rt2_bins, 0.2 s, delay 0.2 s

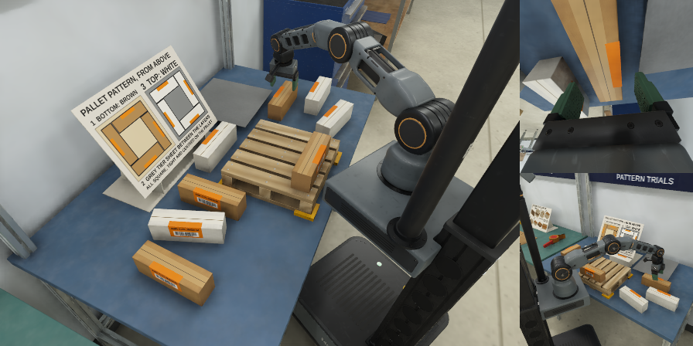R 691 -86 109, 8 -15 -99, 86 50 -1, 82. Base. Camera -220 715 791, 57 -43 -70, -60 -80 0

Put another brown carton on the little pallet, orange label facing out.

0 127 128 109 128 128 128 32 128 128 128
